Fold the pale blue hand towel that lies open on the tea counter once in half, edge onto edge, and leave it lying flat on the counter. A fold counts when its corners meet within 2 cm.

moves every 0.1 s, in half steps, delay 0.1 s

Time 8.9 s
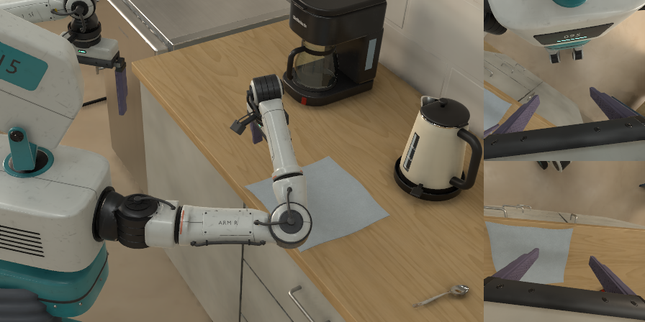C540 R528789594513595527452482586128e532766514 L422749590500600500403500525128e350699582

R546484493500502474500e497492490
R540484492501502476500e498494492
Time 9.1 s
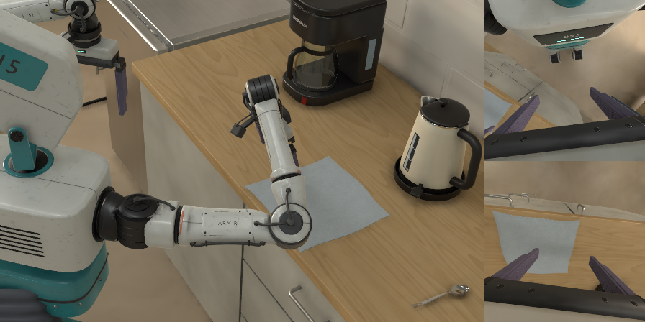C540 R533787593524593528451487586128e532765513 L422749590500600500403500525128e350699582

R534484492501500478500
R530484492501500482500
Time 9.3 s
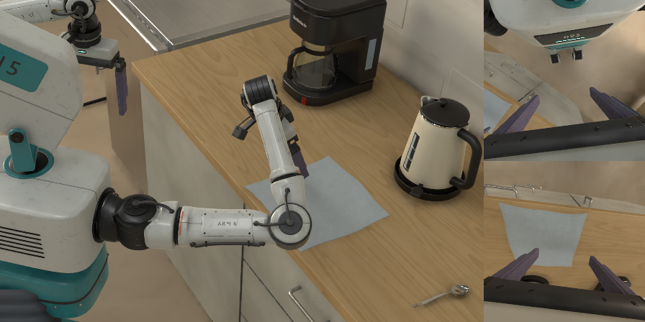C540 R538785592533590527450492586128e532764512 L422749590500600500403500525128e350700582

R526486494499502484500
R520488495499502486500
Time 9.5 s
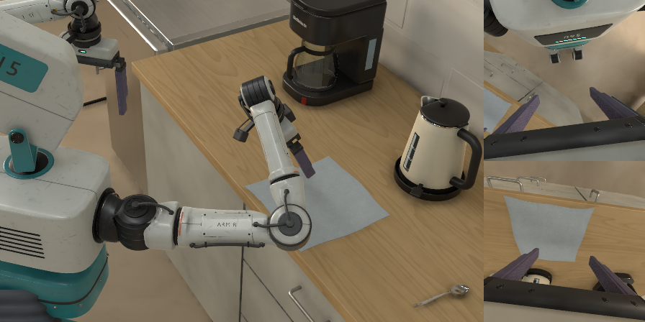C540 R541783591539588528450495586128e532764511 L422749590500600500403500525128e350700582

R514492497499502490500
R512494495500502492500
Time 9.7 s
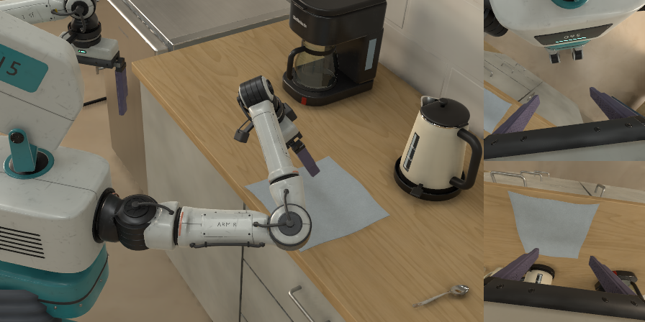C540 R543782591544586527450498587128e532764512 L422749590500600500403500525128e350700582

R508496498
R502498500500500498500
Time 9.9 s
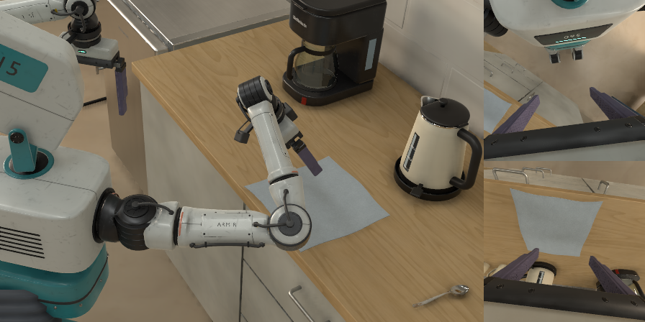C540 R545781590547584527451500587128e532764512 L422749590500600500403500525128e350700582

hold
R500500500
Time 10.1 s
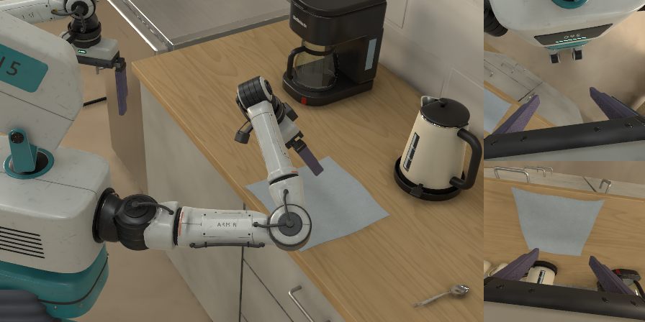C540 R545781590547584527451500587128e532764512 L422749590500600500403500525128e350700582

hold
hold
R514508501 L516510507506506496494
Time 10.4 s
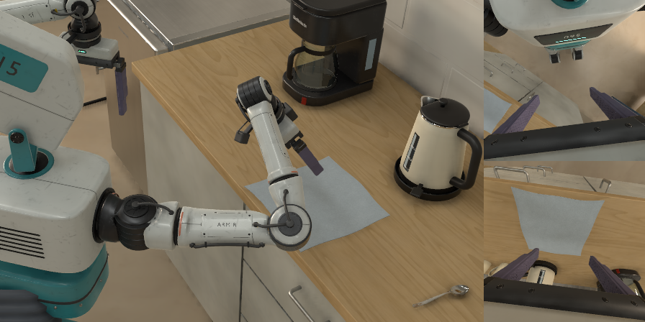C540 R545781590547584527451500587128e532764512 L422749590500600500403500525128e350700582

R528516502500500500495 L535522514511512489485
R538524502 L551532519515516485500
